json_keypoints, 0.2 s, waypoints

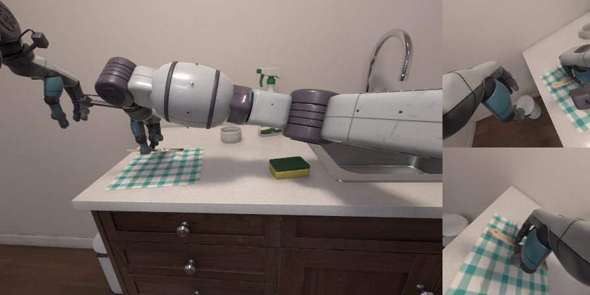R 928 -87 962, 0 0 -100, 71 -71 0, 2, tips 24 41 132, 27 71 136, 9 55 79. L 1029 85 1093, 1 0 -100, -78 62 0, 52, tips 22 -22 153, 30 -94 155, 6 -95 154. Camera 306 100 1210, 74 -55 -38, -62 -78 -7
{"right": {"points": [927.8, -86.9, 1082.4, 920.3, -79.8, 962.3, 935.5, -95.1, 962.4], "thumb": [24.4, 41.0, 132.2], "index": [26.9, 71.1, 136.0], "middle": [8.6, 55.0, 79.0]}, "left": {"points": [1028.3, 84.3, 1212.9, 1000.6, 107.0, 1092.8, 1057.3, 62.2, 1093.1], "thumb": [21.6, -21.6, 153.0], "index": [29.7, -94.1, 154.6], "middle": [5.9, -94.5, 154.4]}}

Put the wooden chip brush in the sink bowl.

{"right": {"points": [927.9, -86.8, 1090.4, 920.8, -80.3, 970.4, 934.9, -94.5, 970.4], "thumb": [25.0, 45.9, 130.6], "index": [27.8, 65.6, 133.2], "middle": [8.6, 55.1, 78.9]}, "left": {"points": [1028.4, 84.4, 1212.7, 1000.5, 107.3, 1092.6, 1057.7, 62.0, 1092.8], "thumb": [21.7, -21.4, 153.0], "index": [29.7, -94.3, 154.9]}}
